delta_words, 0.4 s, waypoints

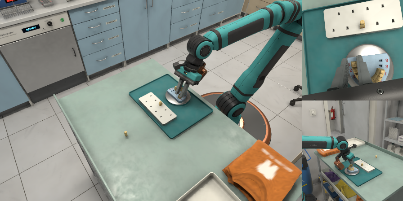R 127 662 675, -30 91 -28, -66 1 75, 17. Camera 732, -1 72 69, 100 1 0

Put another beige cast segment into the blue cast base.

R left 37 up 24 near 28 tipaway 7 ccw 22 tipright 5 open 15
